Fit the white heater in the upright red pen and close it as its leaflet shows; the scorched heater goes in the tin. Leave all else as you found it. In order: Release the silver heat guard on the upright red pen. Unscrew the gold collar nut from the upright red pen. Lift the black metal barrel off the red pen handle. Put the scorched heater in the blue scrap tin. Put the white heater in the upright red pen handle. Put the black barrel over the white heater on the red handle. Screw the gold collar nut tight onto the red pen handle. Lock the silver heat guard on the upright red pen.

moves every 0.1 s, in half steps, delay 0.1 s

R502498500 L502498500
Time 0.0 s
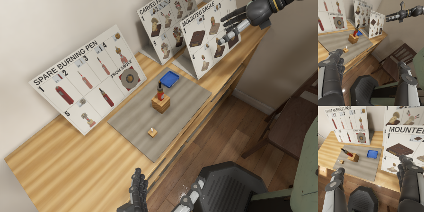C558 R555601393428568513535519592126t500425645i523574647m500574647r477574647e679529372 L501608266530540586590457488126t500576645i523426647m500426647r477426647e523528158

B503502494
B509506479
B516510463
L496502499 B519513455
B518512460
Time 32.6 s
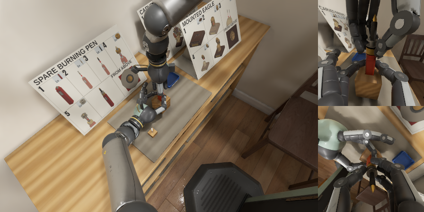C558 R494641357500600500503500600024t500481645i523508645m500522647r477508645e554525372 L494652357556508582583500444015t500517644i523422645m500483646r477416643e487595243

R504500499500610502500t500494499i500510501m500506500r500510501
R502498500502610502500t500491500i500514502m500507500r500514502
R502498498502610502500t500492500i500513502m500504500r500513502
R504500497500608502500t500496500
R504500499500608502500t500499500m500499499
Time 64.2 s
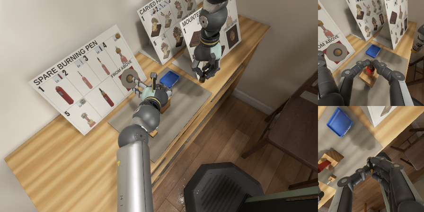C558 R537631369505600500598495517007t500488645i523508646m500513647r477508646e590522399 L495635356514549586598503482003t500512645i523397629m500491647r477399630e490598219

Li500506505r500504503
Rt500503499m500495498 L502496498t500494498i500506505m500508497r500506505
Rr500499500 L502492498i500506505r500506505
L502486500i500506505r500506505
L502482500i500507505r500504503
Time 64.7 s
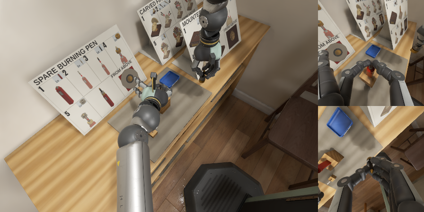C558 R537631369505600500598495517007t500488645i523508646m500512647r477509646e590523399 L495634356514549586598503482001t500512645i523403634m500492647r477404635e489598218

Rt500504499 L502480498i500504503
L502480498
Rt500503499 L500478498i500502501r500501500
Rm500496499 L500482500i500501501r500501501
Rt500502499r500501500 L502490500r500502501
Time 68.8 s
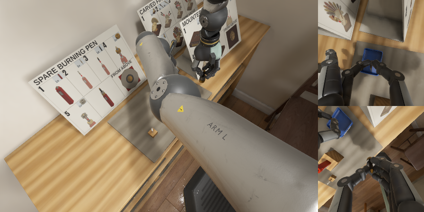C558 R537631370505600500598495517006t500488645i523508647m500512647r477508647e590522399 L506655398518589542584508447001t500511645i523412641m500492647r477415642e506570297

L503494491
Rt500502499i500501500
Rm500497499 L499496492
hold
hold
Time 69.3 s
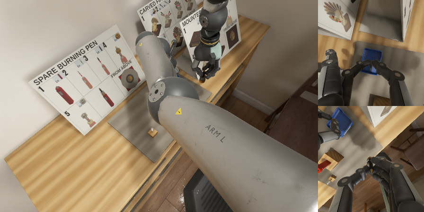C558 R537631369505600500598495517007t500488646i523509647m500512648r477509647e590522399 L506655397518589542584508447001t500511645i523412641m500492647r477415642e505570296

L501516496
L500534498
L499534496
L499524492e546478533
L500512490e525488518
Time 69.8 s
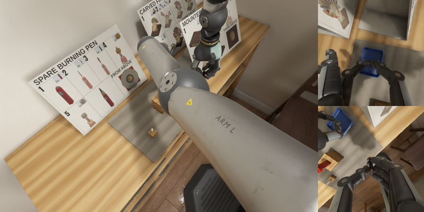C558 R537631370505600500598495517007t500488645i523509647m500513648r477509647e590522399 L505661398518589542584508447001t500511645i523412641m500492647r477415642e511568300

Le509496505
L501496492
hold
hold
hold
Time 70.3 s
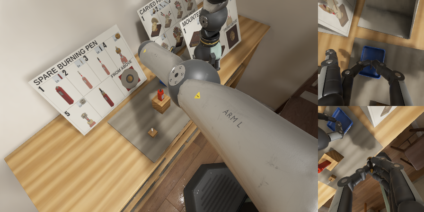C558 R537631369505600500598495517007t500488645i523509647m500513648r477509647e590522399 L505663398518589542584508447001t500511645i523412641m500492647r477415642e515567303

hold
hold
Lt500497499i500497498m500506498e493506495
L501494496t500499500i500499499m500502500
L503498493t500501500i500499500m500499500
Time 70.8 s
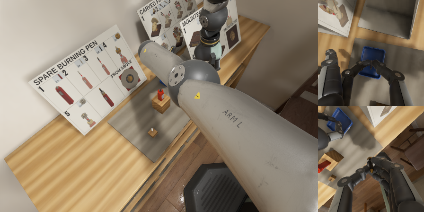C558 R538631370505600500598495517007t500488645i523509647m500513648r477509647e590522399 L505663398518589542584508447002t500511645i523412641m500492647r477415642e514567302

L507498491
Lt500501499i500499499m500499499
L503496491t500501500
Lt500504500i500502501m500497500
Lt500507500i500495497m500492500r500493496
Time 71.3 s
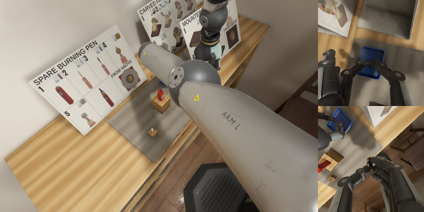C558 R538631370505600500598495517007t500488645i523509647m500513648r477509647e590522399 L505663398518589542584508447005t500513645i523412641m500490647r477415642e515567303

Lt500510500i500489493m500490500r500488492
Li500489492m500491500r500488492
Lt500505500i500491492r500491493
Li500493494r500492494
Li500493494
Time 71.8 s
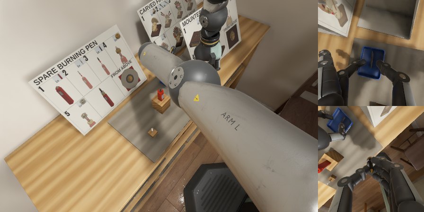C558 R537631370505600500598495517007t500488645i523509647m500513648r477509647e590522399 L505663398518589542584508447024t500522645i523404635m500480647r477403634e515567303

Le493508493
Lr500497497e492512489
Li500499499e494510491
L499488494t500501500m500499500r500499499e490512490
L496468490e467524471
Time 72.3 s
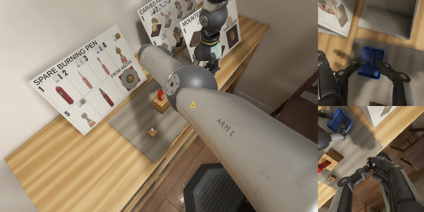C558 R537631370505600500598495517007t500488645i523509647m500513648r477509647e590522399 L505663398518589542584508447026t500523645i523397629m500479647r477398629e514569301

L499450482e450528458
L497442470502500498500t500501500
L494436463503496495500
L492434455505494495500
L490432443509494494500
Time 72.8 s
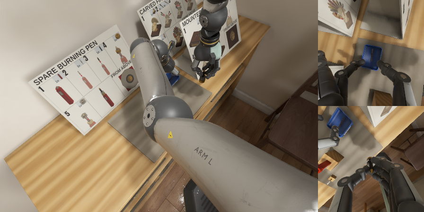C558 R537631370505600500598495517007t500488645i523509647m500513648r477509647e590522399 L503651393518588543585508448028t500524645i523398629m500478647r477397629e501578288

L486430429511492492500
L482436418513488492500
L481446412514486489500
L480460406516484487500
L477472402518484487500e487540376
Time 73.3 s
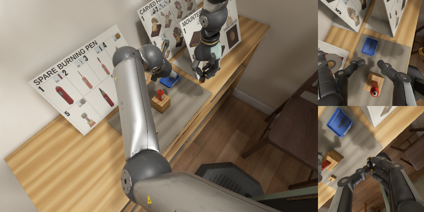C558 R537631370505600500598495517007t500488645i523509647m500513648r477509647e590522399 L499635373518582554591508458028t500524645i523398629m500478647r477397629e491591262

L477486398518482487500
L476496396520482486500
R494500489502508502500 L477510398522484488500
R483502474502516502500 L477524400522486488500
R476504464500522500500 L478540406523488490500
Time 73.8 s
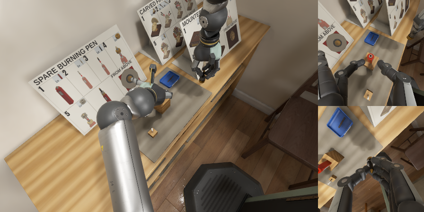C558 R537631369505600501599495514007t500488645i523509647m500513648r477509647e590523399 L493632346516570570597504475028t500524645i523398629m500478647r477397629e493601225

R471504462500524500500 L477554413523492494500
R472506464500524500500 L478566420524494496500
R474506464500524502500 L480572428522496498500
R476504464500524502500 L485570438518498499500
R478502467500522500500 L489562449516500499500
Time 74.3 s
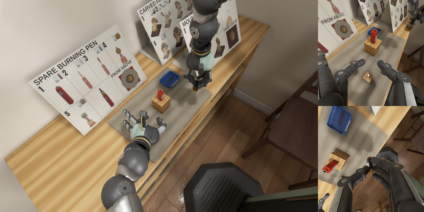C558 R529632359505600499600495493007t500488645i523509647m500513648r477509647e580526395 L487646324514553583598502482028t500524645i523398629m500478647r477397629e507602195

R481504473500518500500 L493552459514500500500
R484504478500514502500 L494540466510500500500
R492500487500510502500 L498524478
hold
R504498499 L502500500
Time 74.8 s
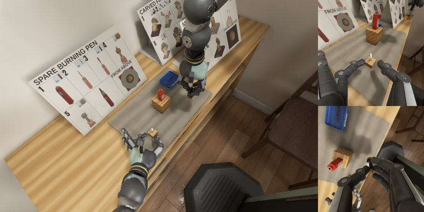C558 R524633352505600499597495477007t500488645i523509647m500513648r477509647e574529391 L484659313515544589598503482028t500524645i523398629m500478647r477397629e512602189

hold
hold
hold
L502498500502500500500
hold
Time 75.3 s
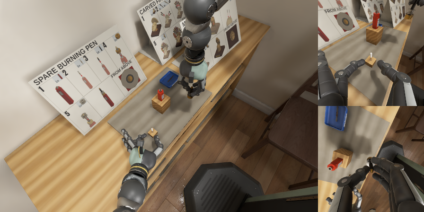C558 R524633352505600499597495477007t500488645i523509647m500513648r477509647e574529391 L484659313515544589598503482028t500524645i523398629m500478647r477397629e512602189

hold
hold
L508508523t500499500m500502500
L512516545t500495500m500505500
L510516547t500494500m500506500
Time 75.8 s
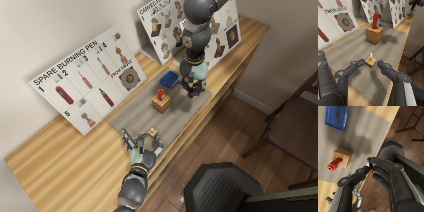C558 R524633352505600499597495477007t500488645i523509647m500513648r477509647e574529391 L485660315515543589598503482028t500524645i523398629m500478647r477397629e512603191

L508514533
L507508517t500498499m500504499
Lt500495498i500503502m500509497r500504504
Lt500499500i500500499m500502500r500500501
Lt500496499i500502501m500505498r500502502
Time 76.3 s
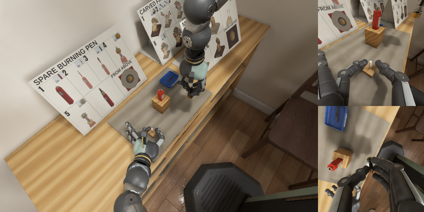C558 R524633352505600499597495477007t500488645i523509647m500513648r477509647e574529391 L486663323515543589598503482015t500518644i523398630m500486646r477398629e512606198

Lt500501501i500498498m500498501r500499499
Lt500497501i500498499m500502501
Lt500497501m500502502r500498498
Lt500496500m500504500
Lt500495500m500505500
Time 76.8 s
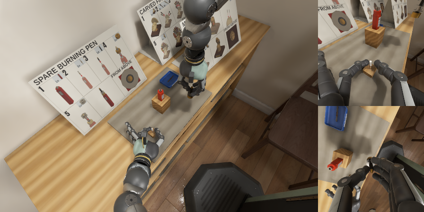C558 R524633352505600499597495477007t500488645i523509647m500513648r477509647e574529391 L486663323515543589598503482009t500516645i523397629m500489647r477399631e512606198

Lt500495500m500506500
L502498500t500495500m500502500
Lt500498499m500504498r500498498
Lt500496497i500503502m500508495r500501500
Li500506505r500504503
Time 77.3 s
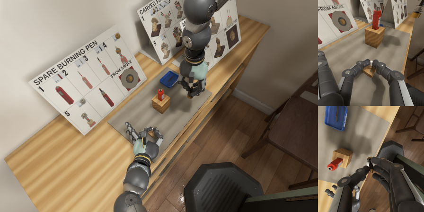C558 R524633352505600499597495477007t500488645i523509647m500513648r477509647e574529391 L486663323515543589598503482002t500511646i523397629m500491648r477400631e512606198

L502496500t500495498i500506505m500509497r500505504
L502494500i500506505r500503502
L502490500i500506505r500501501
L504486499i500507505
L502482500
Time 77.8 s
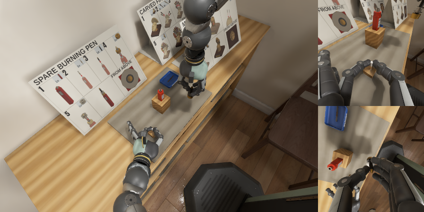C558 R524633352505600499597495477007t500488645i523509647m500513648r477509647e574529391 L486662323515543589598503482001t500511645i523405635m500493647r477409639e512606198

L502478500i500502501r500499499
L502474500i500502501m500508496
L502476500i500503502
L502484500i500504502r500502501
hold
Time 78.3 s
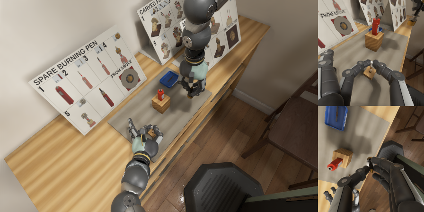C558 R524633352505600499597495477007t500488645i523509647m500513648r477509647e574529391 L486657323515543589598503482001t500511645i523411639m500493647r477408638e512605196

Li500502501r500504502
L502498500i500502501r500504502
hold
Lr500504502
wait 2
L502498502
L503500504
L503500504
